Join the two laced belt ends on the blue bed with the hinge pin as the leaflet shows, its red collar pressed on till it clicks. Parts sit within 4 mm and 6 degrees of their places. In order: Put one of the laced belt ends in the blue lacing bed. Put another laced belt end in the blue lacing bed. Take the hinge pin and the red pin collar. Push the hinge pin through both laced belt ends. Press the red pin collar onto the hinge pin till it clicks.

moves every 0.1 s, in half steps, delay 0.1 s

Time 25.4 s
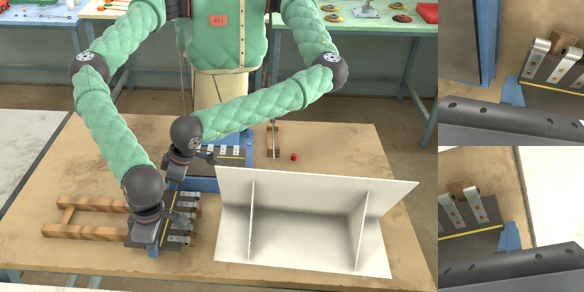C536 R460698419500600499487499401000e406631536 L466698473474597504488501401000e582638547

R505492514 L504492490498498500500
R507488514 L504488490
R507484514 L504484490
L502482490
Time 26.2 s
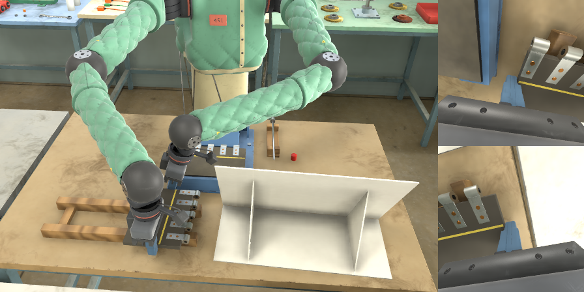C536 R459696420500600498486498401000e404630536 L466697473475597505488502401000e582638546

R507454518 L508448494
R503432530502506498500 L516432503494506500500
R500430546502514498500e486480505 L527432517494514500500e516474499
R498446564502524498500e466486511 L541446532494522502500e536482503
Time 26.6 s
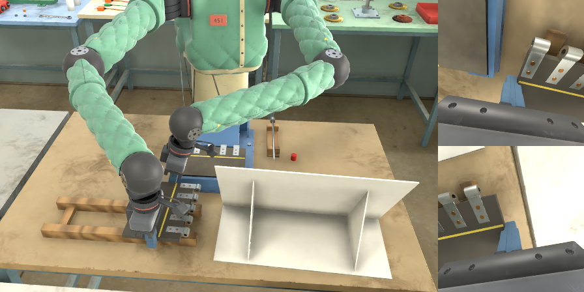C536 R459689421500600498485498401000e402627537 L467690475475597505486501401000e584634546

R501470578500530498500e453502520 L552470544494530502500
R499488592500536498500e441512526 L560488550494534502500
R502492598500538496500e439510530 L558492552494538502500
R502498612500542496500e435512534 L562496560494542500500
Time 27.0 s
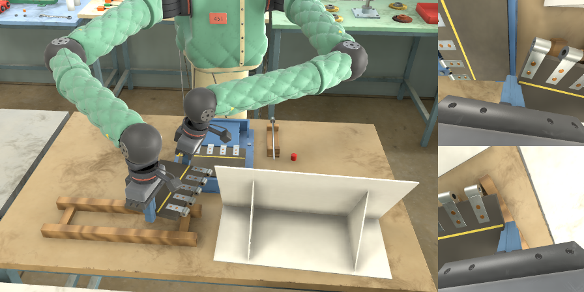C536 R458681435499600495463495407000e387623543 L478683485477597508465499406000e598630548

R503492624500546496500 L566488564492546500500
R505492634500548496500 L567492566492548502500
R511488634498546496500 L562488560494548502500e555504522
R515492638498548496500 L560492558494548500500
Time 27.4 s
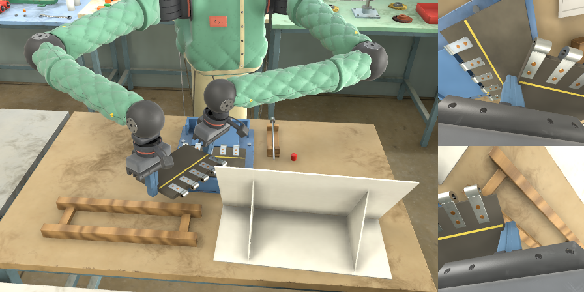C536 R457681458499600492434493425000e369624554 L492684499480597511436496424000e614632553

R517492633498546496500 L552494554494548500500
R519496633500546496500 L550500554494548502500
R523494633500548494500e469504527 L546496552494548502500
R529494639498548494500 L544496554494550502500e537502519
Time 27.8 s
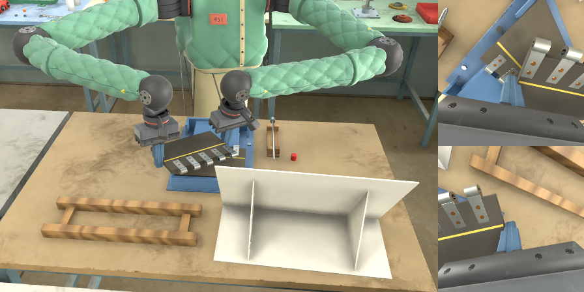C536 R458681486496599489412491453000e356624565 L505684512486598514413494452000e627632559

R533494643498548496500 L542494554494550500500
R539494639498546496500 L536492551494546500500
R541504639498544496500 L532498553496544502500
R539510621498534496500 L524504553496536502500
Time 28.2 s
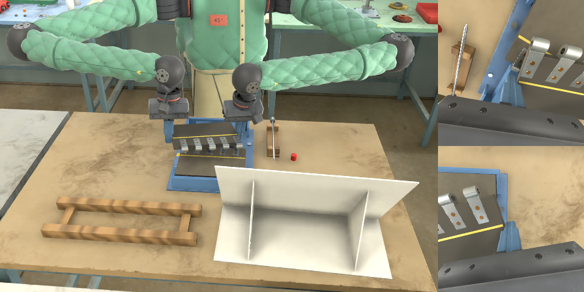C536 R463681514494599487401492488000e350624571 L516685523492599514401494486000e637631564

R536514599500522496500 L516510553498524502500
R531514575500514496500 L510514548498516502500
R526512553500508498500 L505512540498510504500
R521506531 L499504524
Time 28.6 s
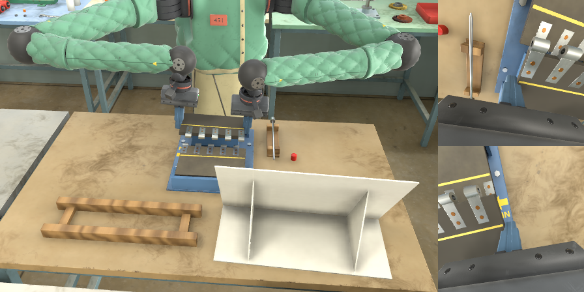C536 R468684536492599486401493508000e350627571 L522688533495599513400494506000e643633568

R516498511502500496500
hold
R510494502 L490494504
hold
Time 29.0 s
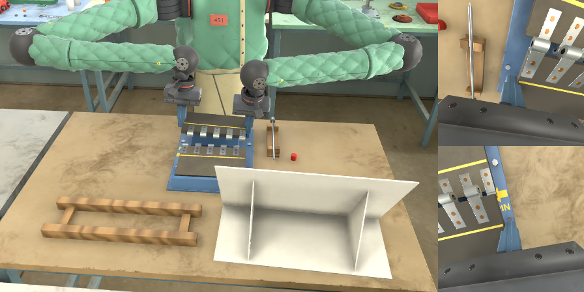C536 R469686539491599486401493509000e351628570 L523689535495599514400494508000e645634569

hold
R514506503e514502489 L492504504
R514518505502500498500 L494516504500502504500
R516516507 L496516508
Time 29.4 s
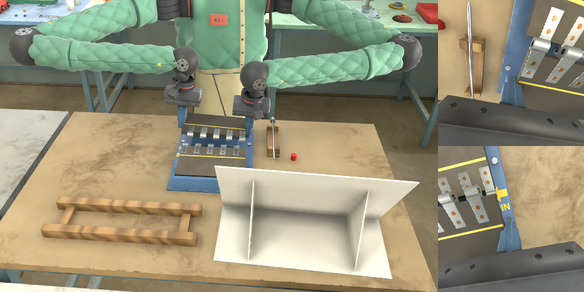C536 R469687540491599487401493509000e351628570 L523691536495599514401494508000e645634569

R518510509502500498500 L498508512500500502500
R518504511 L499502514500500502500
R519500513502500496500 L497498514502502502500
R516502509504500492500 L494496510504502500500
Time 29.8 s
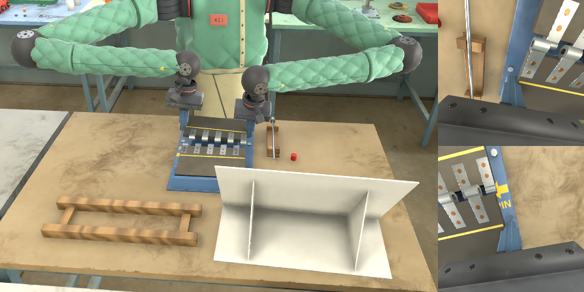C536 R471690541491599488401492510000e352629569 L525694537495599515401494508000e646636570

R516508505506500490500 L494496508506500496500e481496487
R514512505508500490500 L494498508506500496500
R514510505508498492500 L494500506508500498500
R514510507510498494500 L492500506508502498500
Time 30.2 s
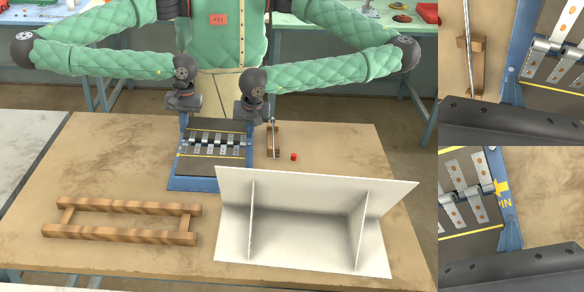C536 R471693541496600493401496510000e351630570 L525695537499598519400498508000e644635569

R516510507510500494500 L492502506508502498500
R516510505508500494500 L492502506508500500500
R516508505508498494500 L492502506508500502500
L492500504504500502500
